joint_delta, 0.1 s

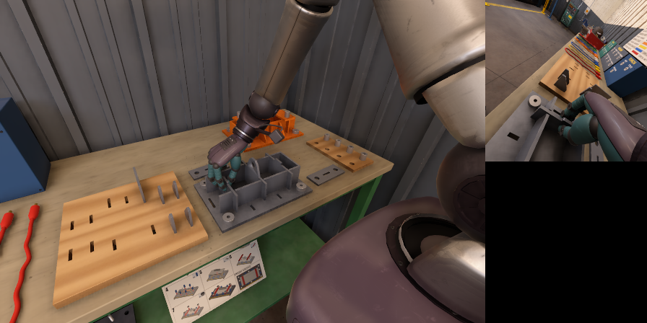R joints 7 48 2 102 -125 -48 41, 486 79 42, 1 3 -100, 3 100 3, 1, tips 15 38 125, 24 54 126, 6 54 126, -10 43 56, -22 42 51. Torso joints 770. Base. Camera 60 273 434, 71 -42 -56, -50 -87 1

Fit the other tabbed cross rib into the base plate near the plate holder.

R500501500500501501499499t500499500i500502500m500501501r500500500l500500500 B500500500
